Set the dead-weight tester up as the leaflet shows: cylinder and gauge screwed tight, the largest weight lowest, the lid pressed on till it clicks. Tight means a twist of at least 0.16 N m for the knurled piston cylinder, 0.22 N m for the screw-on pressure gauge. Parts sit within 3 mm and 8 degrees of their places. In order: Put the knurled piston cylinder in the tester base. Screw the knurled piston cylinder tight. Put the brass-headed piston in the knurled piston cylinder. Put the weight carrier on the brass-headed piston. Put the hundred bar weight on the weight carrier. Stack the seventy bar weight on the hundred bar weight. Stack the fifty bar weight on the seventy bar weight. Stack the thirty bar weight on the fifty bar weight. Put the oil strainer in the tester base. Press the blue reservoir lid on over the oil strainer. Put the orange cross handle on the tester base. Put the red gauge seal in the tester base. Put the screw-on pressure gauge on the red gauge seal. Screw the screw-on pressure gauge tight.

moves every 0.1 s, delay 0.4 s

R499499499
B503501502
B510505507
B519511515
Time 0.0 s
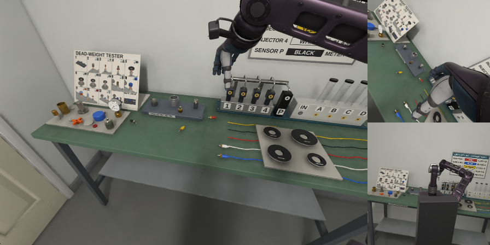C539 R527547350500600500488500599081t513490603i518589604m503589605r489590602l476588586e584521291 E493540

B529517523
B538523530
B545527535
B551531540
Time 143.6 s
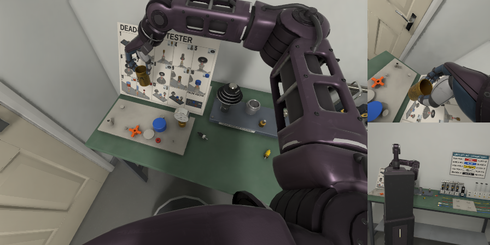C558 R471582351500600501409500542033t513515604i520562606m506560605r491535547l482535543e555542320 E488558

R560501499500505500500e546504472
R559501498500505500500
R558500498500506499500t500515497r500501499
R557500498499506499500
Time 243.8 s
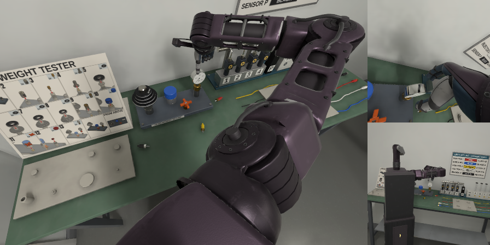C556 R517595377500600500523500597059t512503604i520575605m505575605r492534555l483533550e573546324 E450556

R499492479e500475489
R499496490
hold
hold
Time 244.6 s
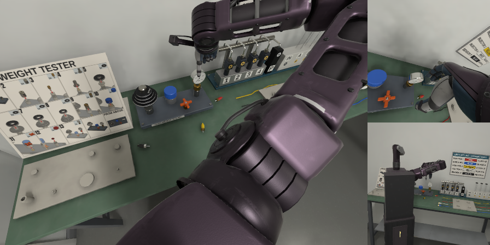C556 R516586362500600500523500597060t512503604i520575605m505576605r492534555l483533550e573525318 E450556

hold
hold
hold
hold
hold
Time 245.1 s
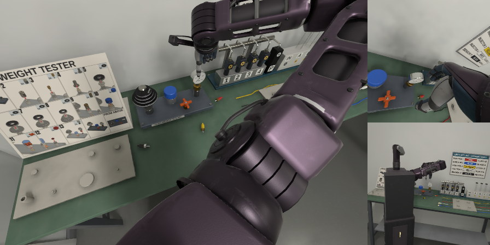C556 R516586362500600500523500597060t512503604i520575605m505576605r492534555l483533550e573525318 E450556

hold
hold
hold
hold
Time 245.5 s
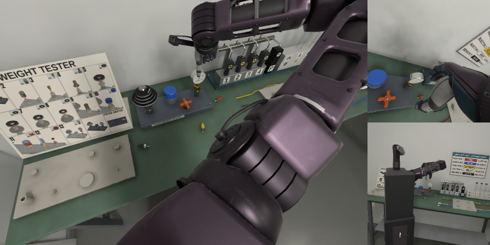C556 R516586362500600500523500597060t512503604i520575605m505576605r492534555l483533550e573525318 E450556

hold
hold
hold
hold
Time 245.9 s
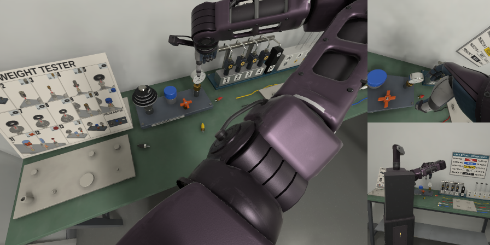C556 R516586362500600500523500597060t512503604i520575605m505576605r492534555l483533550e573525318 E450556

done
